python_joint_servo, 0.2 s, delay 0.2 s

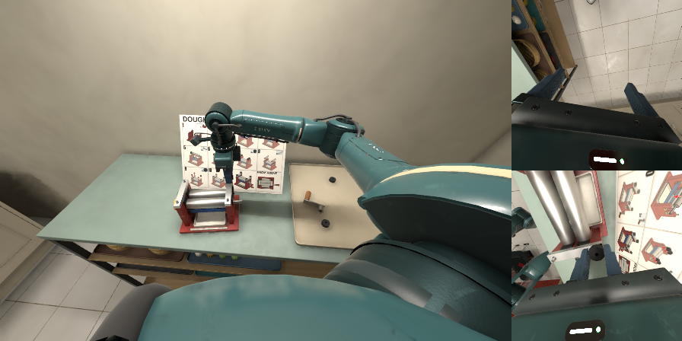R joints 73 37 -73 94 -104 97 -7, 491 -174 156, 0 -1 -100, 88 -48 1, 26. L joints 97 102 -84 129 -83 101 -123, 275 419 253, 0 0 -100, -50 87 0, 110. Torso joints 448. Base. Head -31 43. Camera 100 -43 561, 62 -38 -69, -52 -86 0
right.servo_j([1.272, 0.651, -1.280, 1.641, -1.809, 1.695, -0.127])
right.gripper.move(0.026)
left.servo_j([1.700, 1.785, -1.465, 2.248, -1.445, 1.765, -2.143])
left.gripper.move(0.110)
torso.move(0.448)
base.move(0.000, 0.000, 0.000)
head.move(-0.542, 0.755)

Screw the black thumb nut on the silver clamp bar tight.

right.servo_j([1.224, 0.641, -1.214, 1.645, -1.847, 1.725, 0.760])
right.gripper.move(0.000)
left.servo_j([1.700, 1.786, -1.466, 2.247, -1.446, 1.764, -2.144])
